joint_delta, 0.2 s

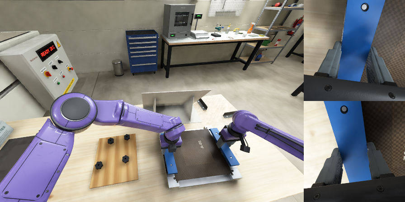R joints 51 88 117 115 -67 -96 54, 413 -411 80, 0 0 -100, -5 100 0, 44. L joints 111 -8 58 89 97 69 67, 398 -106 77, -1 1 -100, 5 -100 -1, 44. Torso joints 808. Base. Camera 133 -5 670, 74 -4 -67, -6 -100 0

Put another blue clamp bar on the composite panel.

R489494482495470533491490 L480494487494489482511490 B500500500
